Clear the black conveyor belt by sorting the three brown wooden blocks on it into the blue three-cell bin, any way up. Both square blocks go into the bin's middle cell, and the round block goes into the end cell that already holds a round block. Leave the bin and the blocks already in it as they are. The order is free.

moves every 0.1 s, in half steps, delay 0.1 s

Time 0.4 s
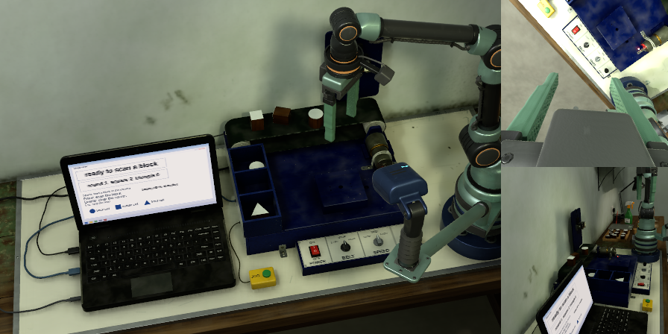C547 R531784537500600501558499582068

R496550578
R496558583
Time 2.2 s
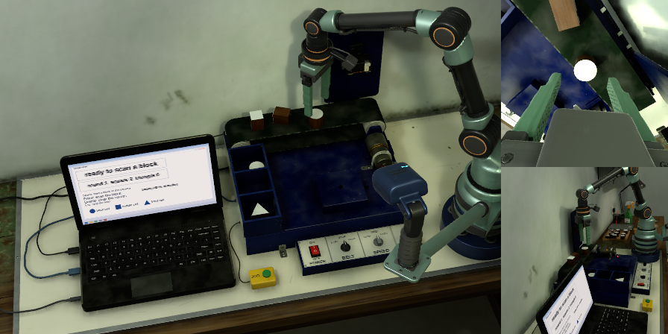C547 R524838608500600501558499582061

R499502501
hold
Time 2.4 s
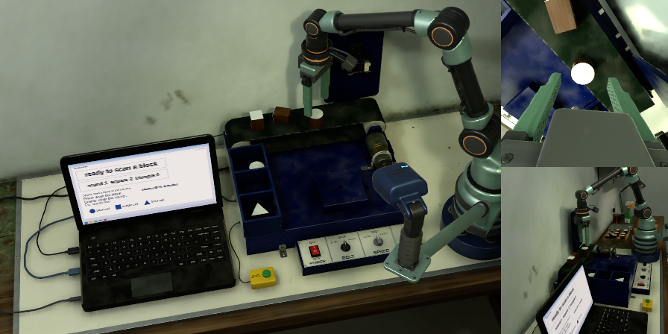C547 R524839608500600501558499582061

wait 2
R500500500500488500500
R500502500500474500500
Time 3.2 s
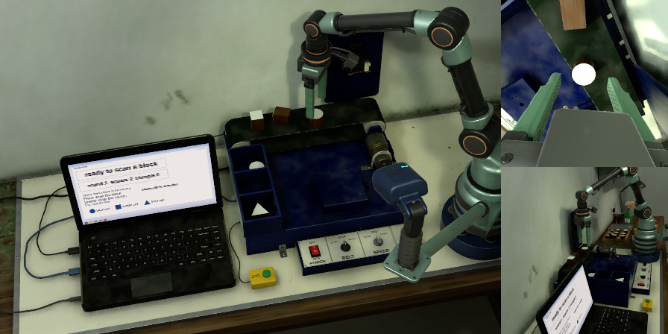C547 R524839608500600501540499592061

R500522500500480500500
R500538500
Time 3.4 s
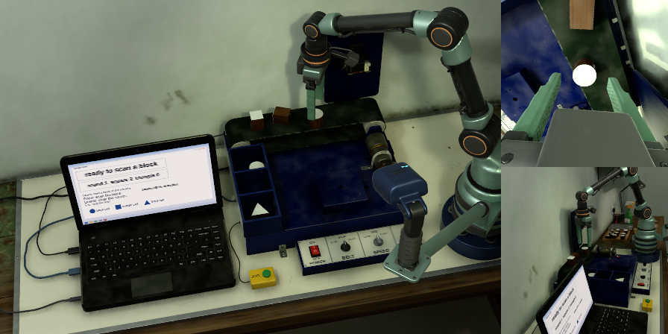C547 R524840608499600501530499596061

R500540500
R500532500500500500460
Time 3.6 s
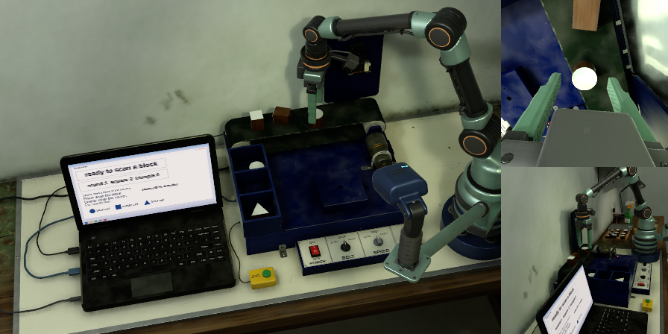C547 R524844608500600501526500597061

R501520499500500500460
R501510499500500500460
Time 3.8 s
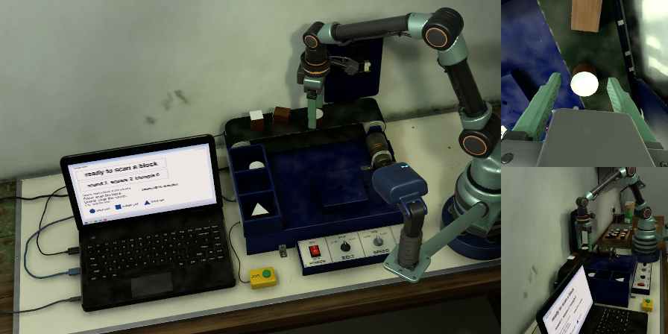C547 R524848608500600501526500597046

R500502500500500500466
hold
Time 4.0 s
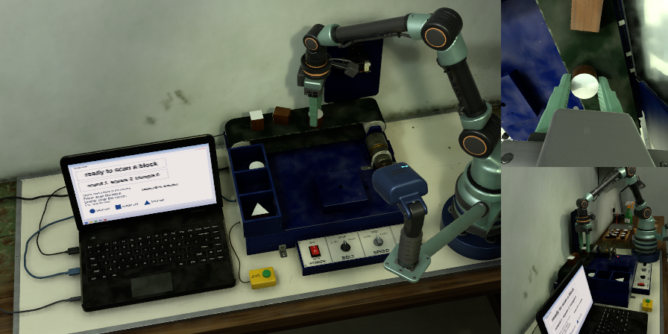C547 R524848607500600501526500597034

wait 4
R496490490500496500500
R491476478500490500500
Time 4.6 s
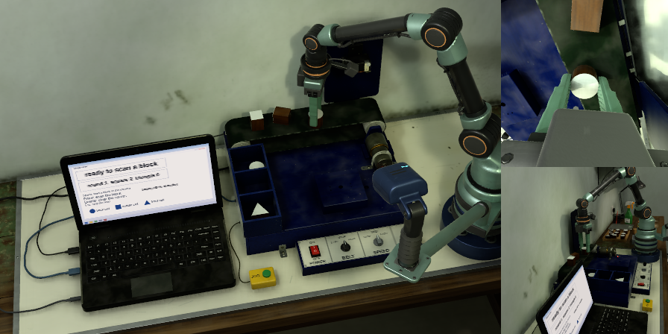C547 R524848607500600501525500597034

R474462464500484500500
R456460453500482500500
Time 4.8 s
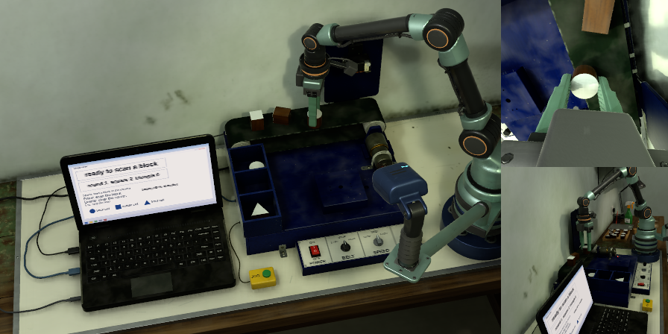C547 R522844603499600501520499598034

R435470445500482500500
R423482443500482500500
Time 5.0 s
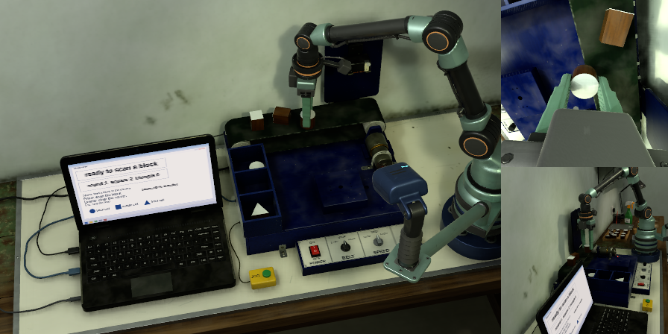C547 R515841598499600501513500599034

R417494446500482500500
R414502452500482500500
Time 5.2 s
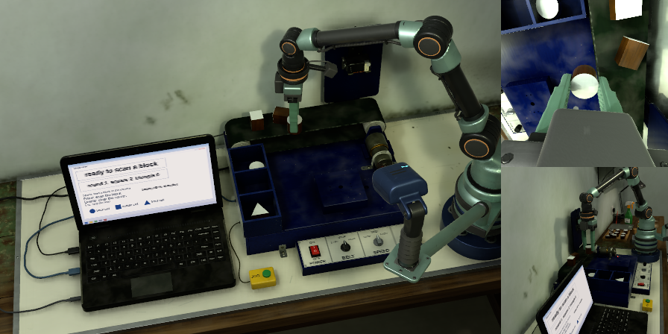C547 R509840593500600500508500600034

R410510459501482501500
R408518466501480501500
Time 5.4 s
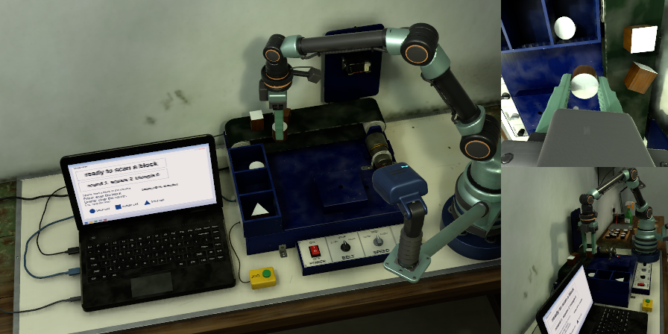C547 R500840588500600500502500600034

R412526473501480501500
R421530480501482501500
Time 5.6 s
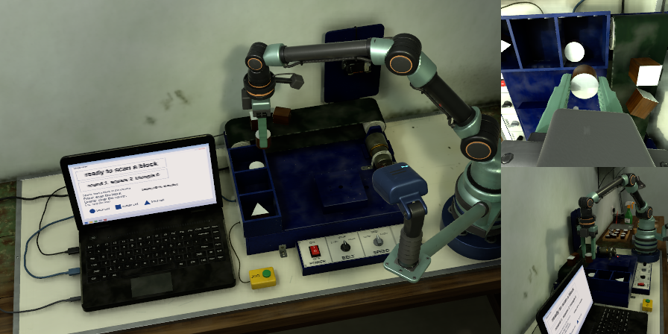C547 R488843584500600500493500600034

R439528491500484503500
R460524501500486503500
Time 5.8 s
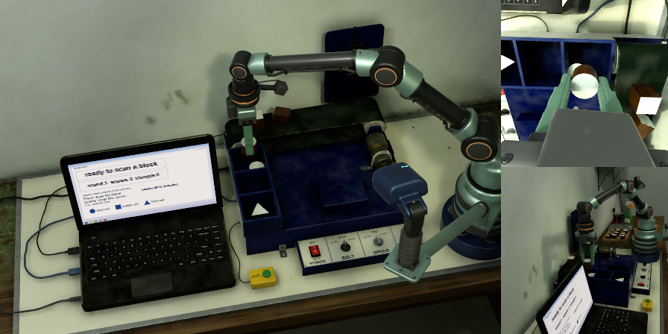C547 R483845583500600500488500599034

R480514505
R493506504500498500500
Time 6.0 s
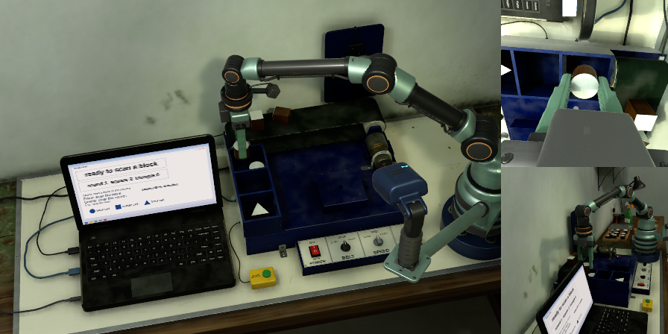C547 R479848583499600500483499599034

R499500501
hold
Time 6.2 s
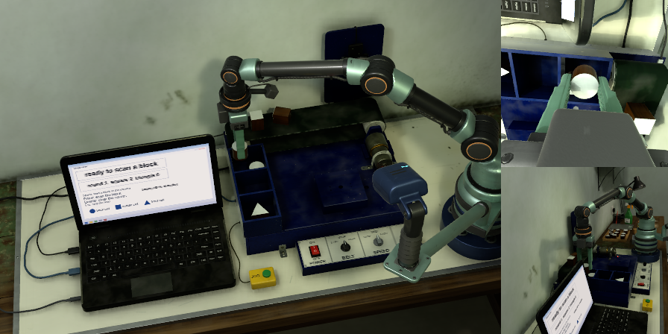C547 R479848583499600500483500599034

R500502500
R500510500
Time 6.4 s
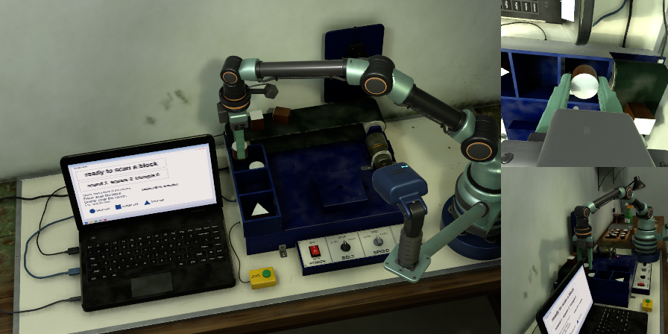C547 R479848583499600500483500599034

R501520499
R501534499
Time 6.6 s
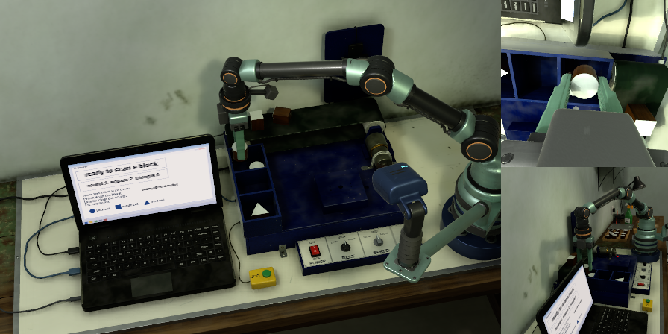C547 R479849583499600500483500599034

R501546499
R500550500
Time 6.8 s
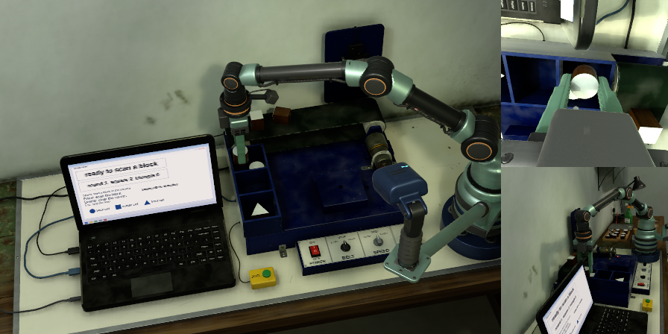C547 R479855583500600500483500599034

R499548501
R497538500
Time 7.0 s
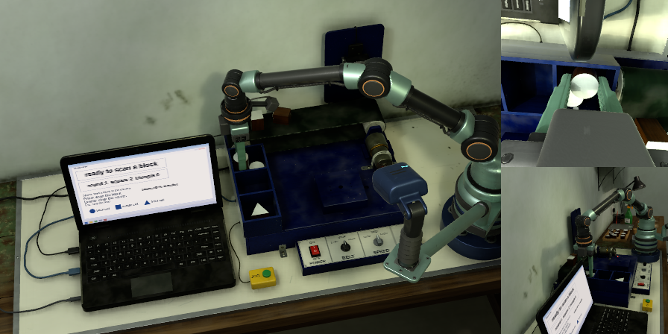C547 R479860583500600500483500599034

R499526499
R501514499
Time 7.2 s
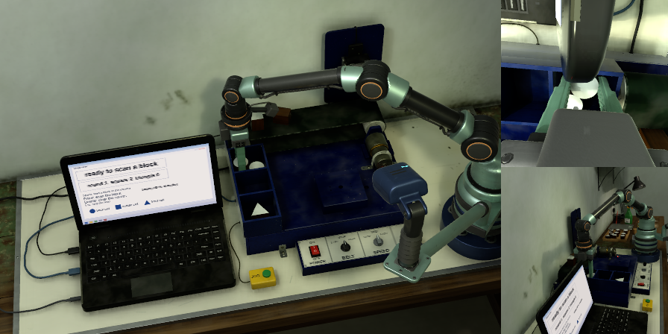C547 R479863583499600500483500599034

R500508500500500500514
R500502500500500500505
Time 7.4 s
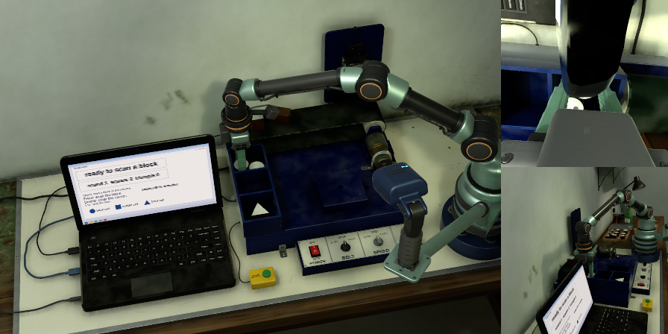C547 R479863583499600500483500599036

hold
hold
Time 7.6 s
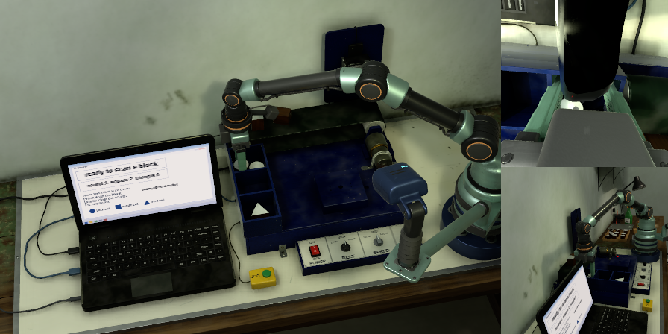C547 R479864583499600500483500599045

hold
hold
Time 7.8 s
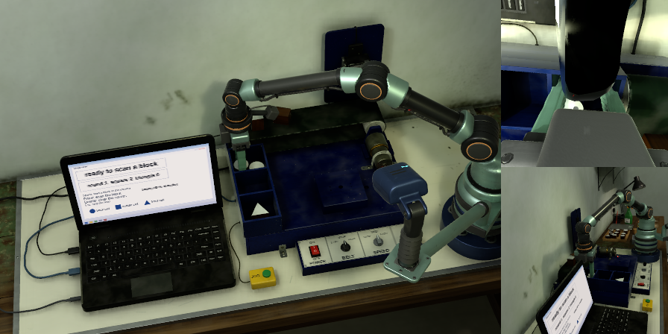C547 R479864583500600500483500599039

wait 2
R499484501
R500464503
R500442503
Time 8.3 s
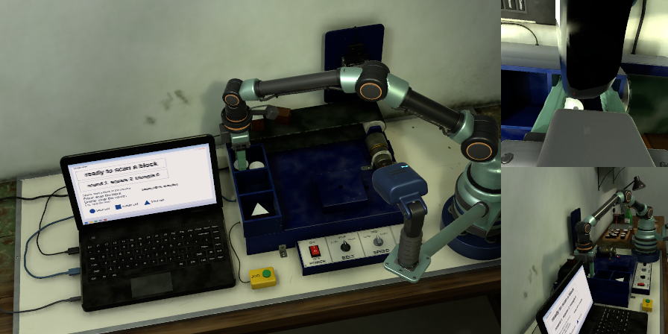C547 R479863583500600500483500599039

R503428506500500500506
R508420520
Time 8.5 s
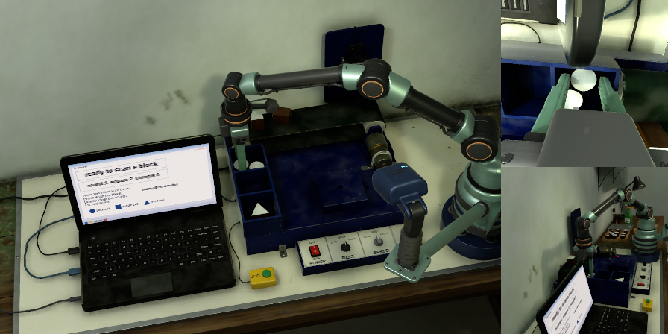C547 R479855583499600500483500599039

R516420537500500500509
R525430556
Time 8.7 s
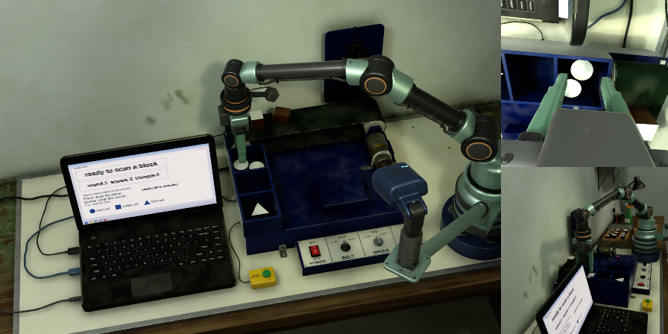C547 R480849585499600500483499599045

R530446568500500500506
R534468578
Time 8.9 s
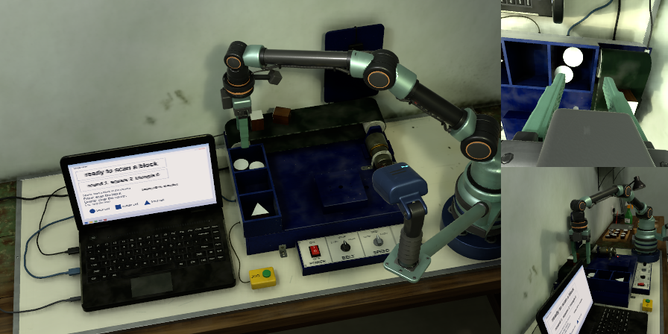C547 R482841590499600500483499599050

R533488576
R525504559
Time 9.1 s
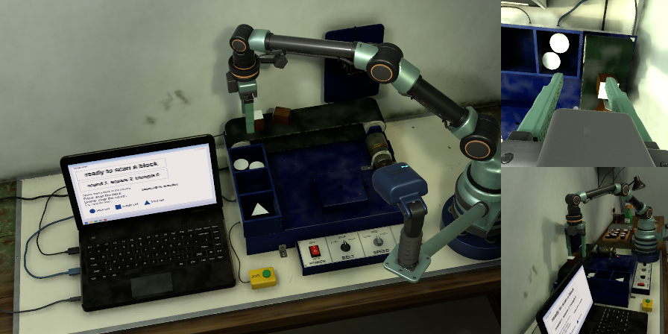C547 R486837600499600500483499599056

R516512537
R508512517
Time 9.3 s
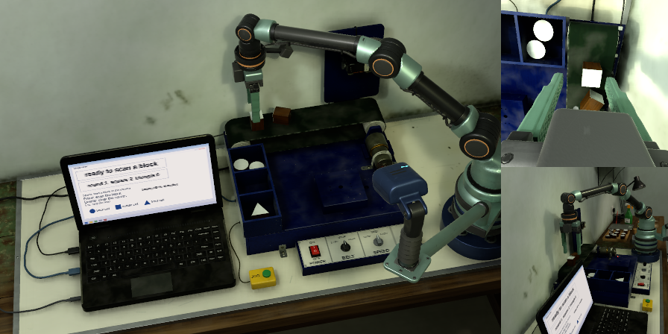C547 R488837605499600500483499599056

hold
hold
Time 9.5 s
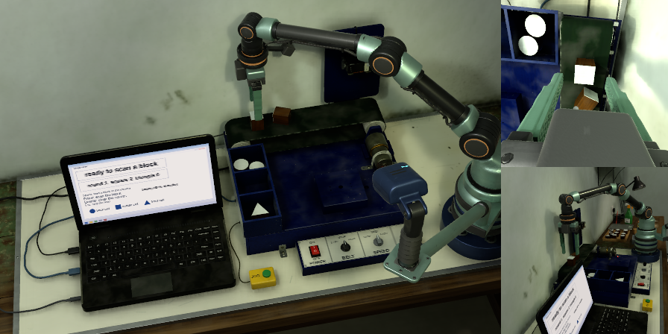C547 R489838607499600500483499599056

hold
R499512499500498500500
R499524499
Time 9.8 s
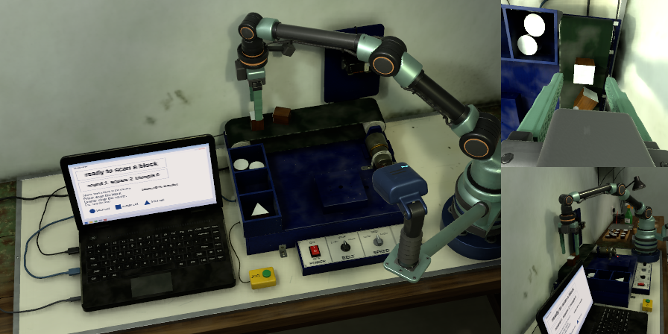C547 R489839607499600500483499599056

R499534499
R499536499
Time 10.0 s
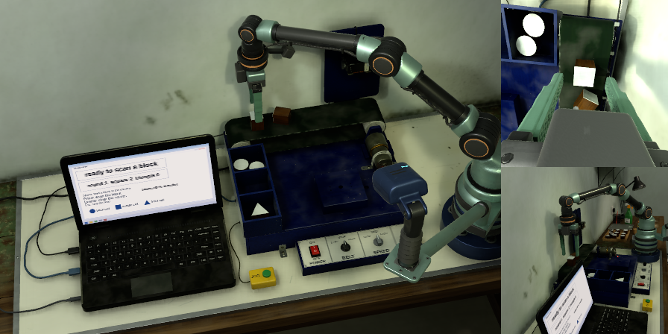C547 R489842607499600500483499598056

R500532500
R500524500500500500460
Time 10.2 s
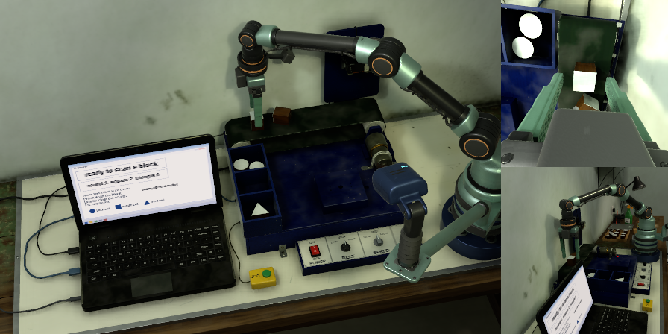C547 R489846607499600500483499598056

R500514500500500500460
R500506500500500500460
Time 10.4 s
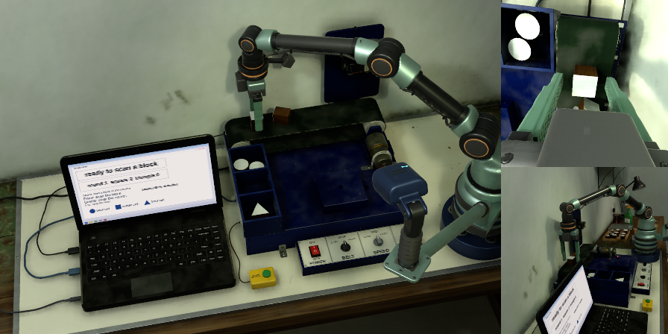C547 R489848607499600500483500598056

R500502500500500500460
R500502500500500500490
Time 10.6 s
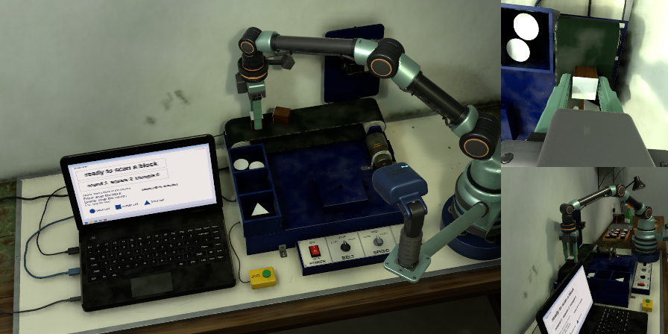C547 R489848607499600500483499598029

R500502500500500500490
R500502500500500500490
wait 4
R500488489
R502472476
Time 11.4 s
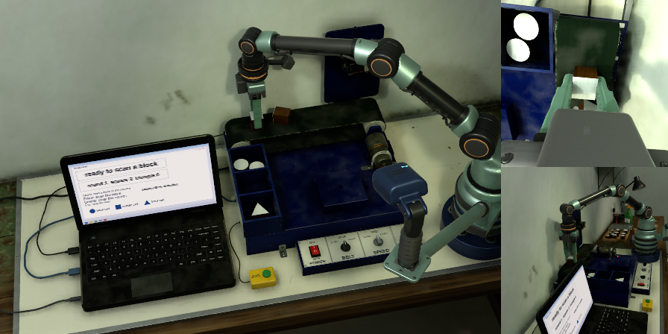C547 R489848607499600500483500598028

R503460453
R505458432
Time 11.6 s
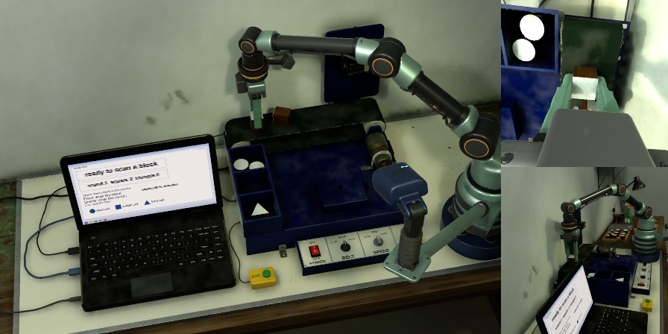C547 R489846605499600500483499598028

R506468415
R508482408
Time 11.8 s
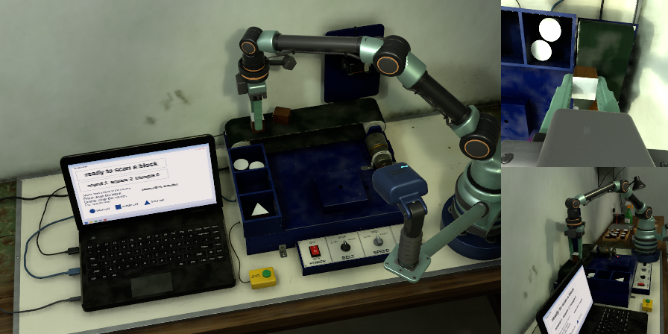C547 R490840596499600501483499598029

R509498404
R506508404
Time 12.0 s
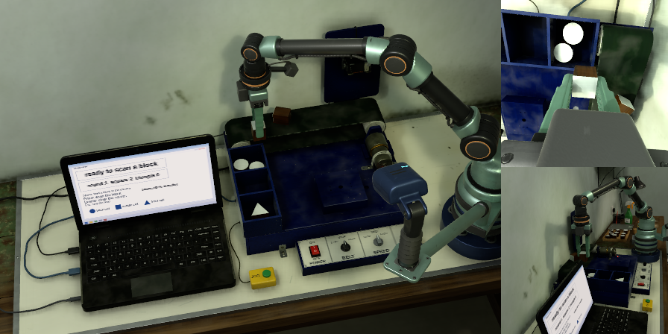C547 R490839589499600500483499598029

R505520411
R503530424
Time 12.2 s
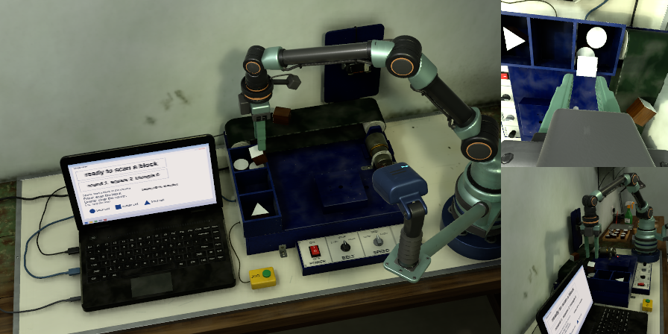C547 R491840578499600500483499598029

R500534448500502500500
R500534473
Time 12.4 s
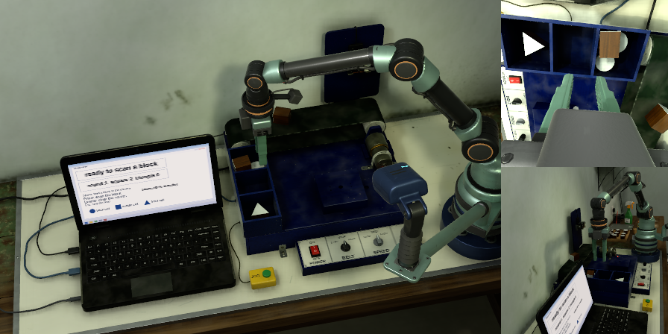C547 R491843570499600500483499598029

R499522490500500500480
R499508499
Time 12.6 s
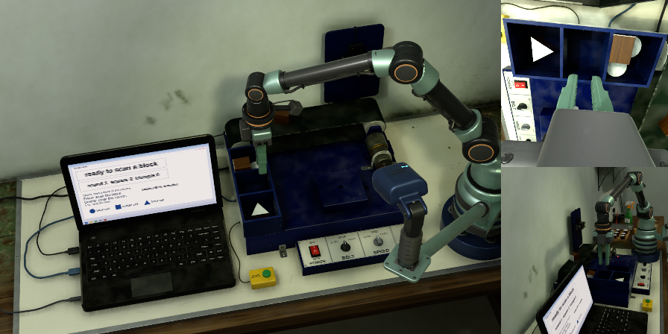C547 R491846567499600500483499599018

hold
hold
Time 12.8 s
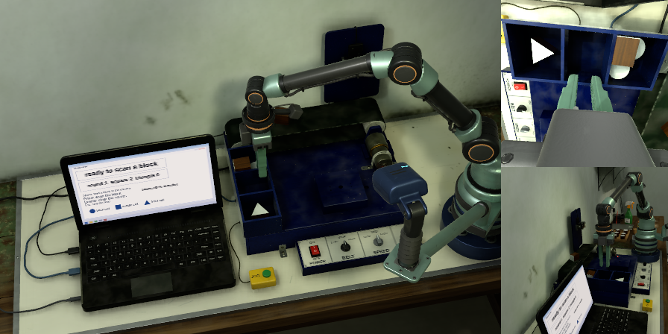C547 R491847566499600500483499599000

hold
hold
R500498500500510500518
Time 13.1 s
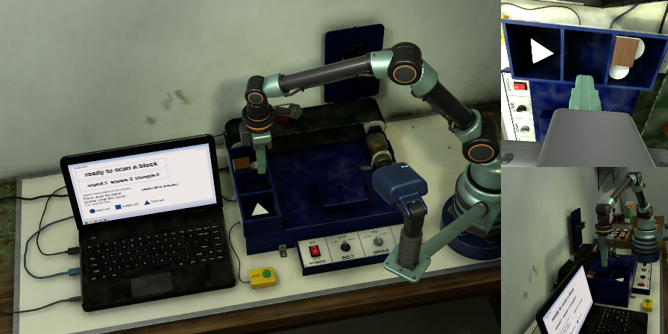C547 R491847566499600500483499599000

R499494501500522500537
R497492503500532500500
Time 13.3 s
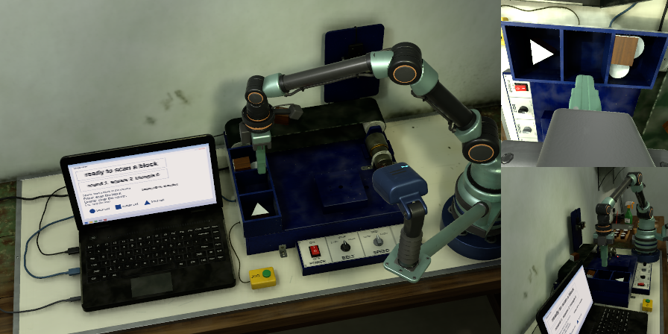C547 R491847566499600500490499600013

R496492504500536500540
R494492505500538500518
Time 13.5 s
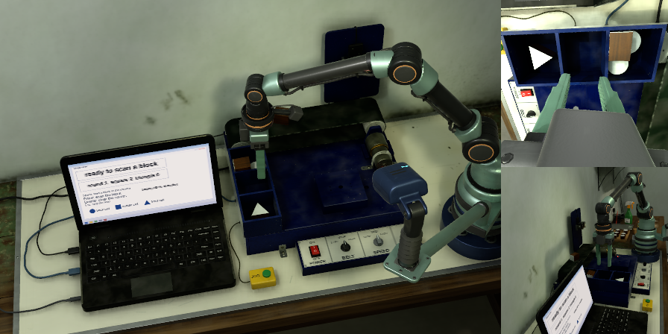C547 R491846567499600501503499600053

R493490507500538500500
R491490508500538500500
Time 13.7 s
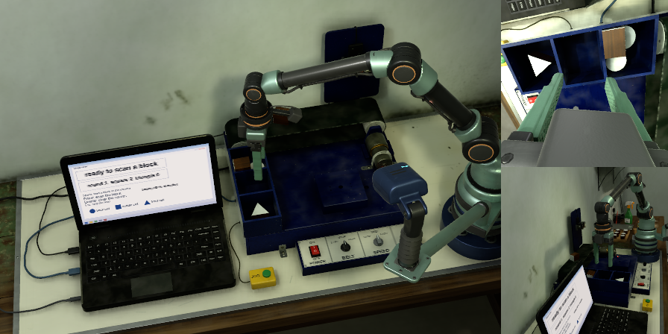C547 R490845567499600501514499599055

R490492510500538500500
R490494512500538500500
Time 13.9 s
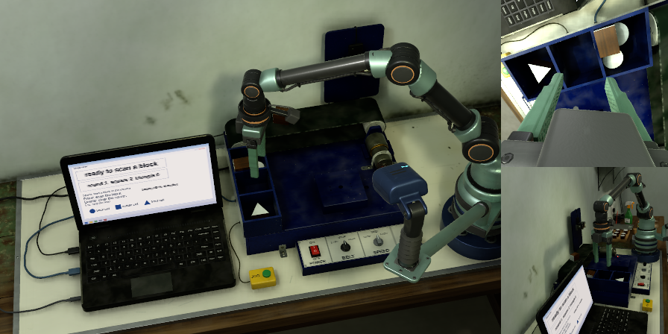C547 R489844568499600501531500595055

R488494514500538500500
R484496515500538500500
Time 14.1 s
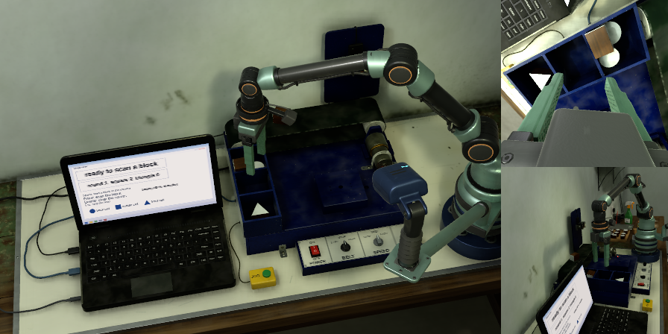C547 R488843570500600501544500590055

R482498516500538500500
R484500518500538500500
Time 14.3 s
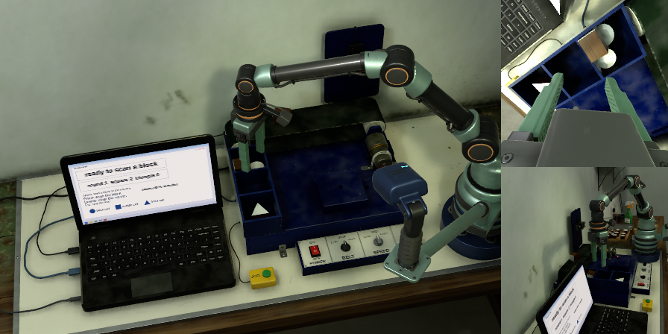C547 R486843571500600501552499585055

R484500518500538500500
R484502515500538500500
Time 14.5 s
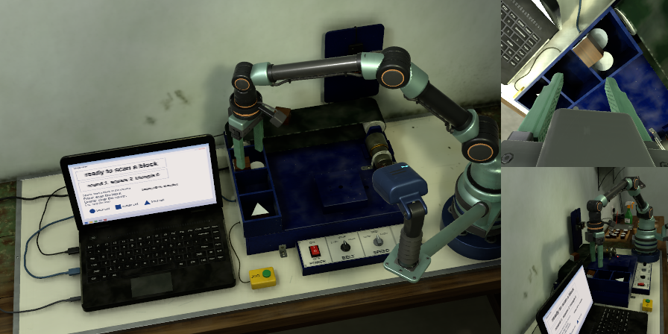C547 R484843573500600501566499575055

R484504515500538500500
R485506514500538500500
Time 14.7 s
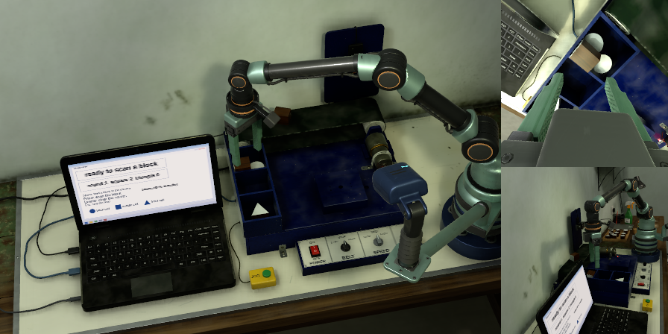C547 R483844575500600501576499565055

R488506511500536500500
R491508508501538501500
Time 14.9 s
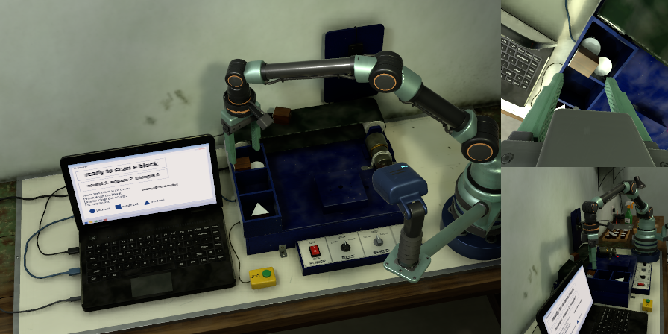C547 R481844576501600501582499557055

R493508507501538501500
R494508505500538500500
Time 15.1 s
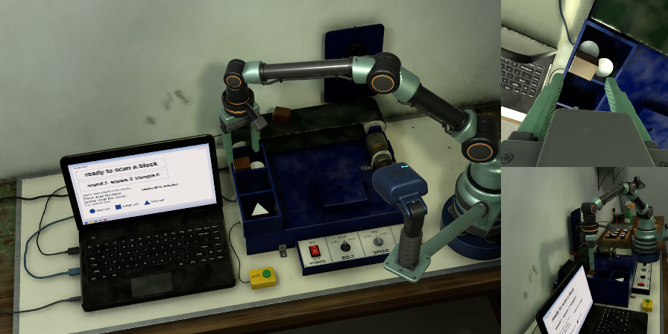C547 R481845576500600501589499545055

R496506504500538500500
R497506503500532500500
